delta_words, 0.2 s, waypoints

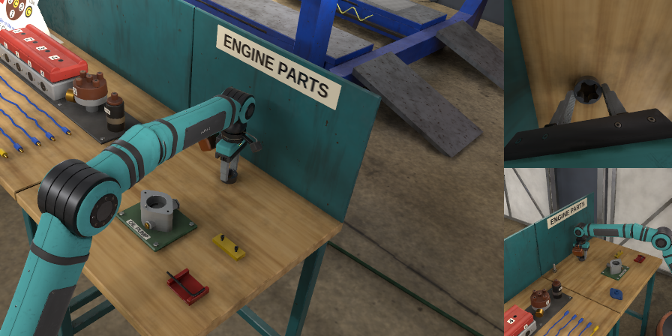R 36 902 1178, 0 100 -1, -44 -1 -90, 50. Camera 930, 7 60 80, 99 -11 0

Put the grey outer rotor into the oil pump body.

R up 8 close 10
